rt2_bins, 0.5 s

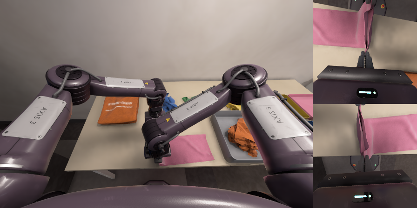R 299 -3 155, 14 0 -99, 9 -100 1, 2. L 444 8 156, -20 0 -98, -9 100 2, 2. Base. Head 0 50. Camera 134 3 756, 64 0 -77, 0 -100 0

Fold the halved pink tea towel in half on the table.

0 128 127 128 128 128 128 252 128 127 128 128 128 128 255 133 60 128 128 128
